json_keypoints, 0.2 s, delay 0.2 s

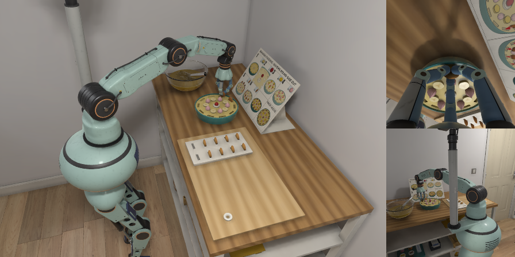R 627 283 73, -2 -2 -100, 38 -92 1, 7, tips 0 -10 146, 9 5 146, -12 7 147. Base. Camera 104 -980 921, 21 74 -63, 96 -27 0
{"arm": {"points": [629.0, 285.4, 192.6, 621.6, 295.2, 72.5, 631.9, 270.3, 72.8], "thumb": [0.0, -9.8, 146.3], "index": [9.2, 5.2, 145.5], "middle": [-12.3, 6.8, 147.2]}, "base": [0.0, 0.0, 0.000]}

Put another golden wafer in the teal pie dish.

{"arm": {"points": [629.2, 286.3, 182.0, 623.2, 292.9, 61.9, 630.8, 274.4, 62.2], "thumb": [0.0, -4.8, 143.7], "index": [5.0, 6.1, 143.9], "middle": [-3.8, 0.3, 142.2]}, "base": [-0.1, -0.2, 0.000]}
